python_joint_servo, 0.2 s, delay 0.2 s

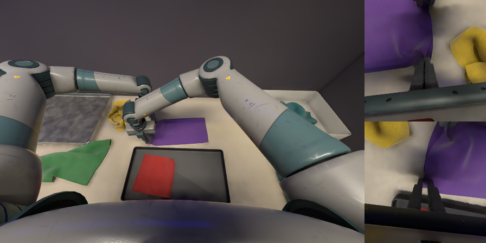R joints 84 -16 -116 85 -95 68 -83, 442 199 13, 1 -4 -100, 10 -99 4, 14. L joints 83 36 -110 101 79 -67 -106, 579 192 29, 0 0 -100, -10 100 0, 2. Torso joints 763. Base. Camera 127 5 676, 56 2 -83, 3 -100 0
right.servo_j([1.458, -0.272, -2.029, 1.478, -1.652, 1.180, -1.444])
right.gripper.move(0.014)
left.servo_j([1.456, 0.627, -1.927, 1.767, 1.378, -1.175, -1.849])
left.gripper.move(0.002)
torso.move(0.763)
base.move(0.000, 0.000, 0.000)

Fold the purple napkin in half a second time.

right.servo_j([1.457, -0.257, -2.035, 1.494, -1.659, 1.174, -1.440])
right.gripper.move(0.008)
left.servo_j([1.456, 0.626, -1.927, 1.767, 1.379, -1.175, -1.849])
left.gripper.move(0.003)
